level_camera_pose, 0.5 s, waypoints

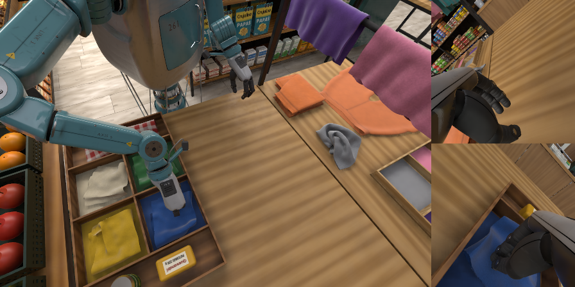R -88 606 159, 0 100 0, 39 0 -92, 0, tips 14 41 124, 21 48 125, 4 47 124. L 115 528 569, 7 100 -7, -70 9 71, 31, tips 15 -24 124, 21 -70 125, 4 -70 125. Base. Camera 1379, 3 85 53, 100 -4 0
R478651290500600500539500408000t500500500i500500500m500500500 L529632392507600493430509571031t500500500i500500500m500500500 B500500500

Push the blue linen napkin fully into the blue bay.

R476652292500600500546500411000t502512496i499491497m500497499 L529632392507600494430509570031 B499499500
